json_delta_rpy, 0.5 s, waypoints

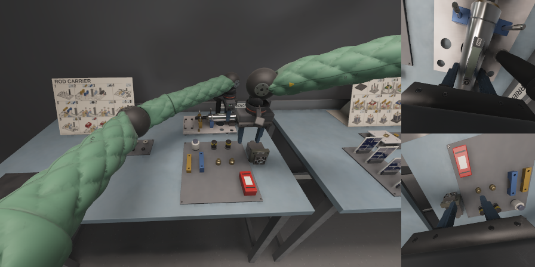R 588 -182 164, 0 0 -100, -4 100 0, 54. L 922 -157 53, 0 0 -100, 100 6 0, 44. Base. Head 0 38. Camera 151 -4 538, 78 0 -62, 0 -100 0

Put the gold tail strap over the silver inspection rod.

{"right": {"position": {"x": 0.0, "y": 0.0, "z": 0.3}}, "left": {"position": {"x": -0.3, "y": 0.0, "z": 1.2}, "grip": 0.56}, "base": {"forward": 0.2, "left": 0.0, "turn_left": 0.0}}
